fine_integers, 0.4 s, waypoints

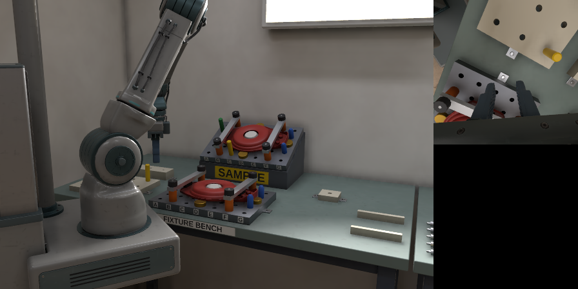R 276 342 123, 0 -1 -100, 31 95 -1, 30. Base. Camera -140 -925 455, 44 87 -22, 90 -45 0
27594,34167,12290,-5000,-30995,94,3009,0,0,0

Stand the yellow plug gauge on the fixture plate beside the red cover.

27453,41149,11664,5974,-30805,-2,3008,-22,13,2
